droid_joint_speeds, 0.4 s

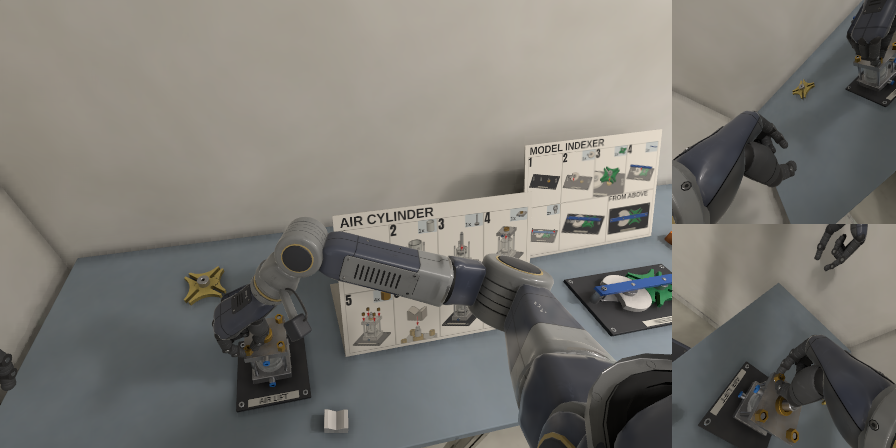R joints 27 63 -81 93 79 -66 -28, 426 34 131, 0 0 -100, 5 100 0, 0, tips 13 37 123, 19 57 125, 6 45 63, -10 43 57, -22 42 51. L joints 98 85 -83 118 89 -61 -1, 398 334 232, 0 0 -100, -94 34 -1, 12, tips 15 -28 124, 15 -66 125, 7 -44 74, -10 -40 66, -21 -39 60. Torso joints 654. Base. Head -18 42. Camera 113 -24 672, 71 -23 -67, -31 -95 0

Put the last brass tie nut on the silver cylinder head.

[-0.06, -0.35, -0.06, 0.58, -1.70, -0.39, 2.43, 1.00, 0.002, 0.003, -0.001, 0.001, -0.002, -0.002, 0.000, 0.000, -0.003, 0.000, 0.000, -0.003, 0.000, 0.000, 0.000, -0.01, 0.00, 0.00, 0.00, 0.00, 0.00, 0.00, 0.88, 0.000, 0.000, 0.000, 0.000, 0.000, 0.000, 0.000, 0.000, 0.000, 0.000, 0.000, 0.000, 0.000, 0.000, 0.000, 0.000, 0.000, 0.000, 0.000, 0.00, 0.00]
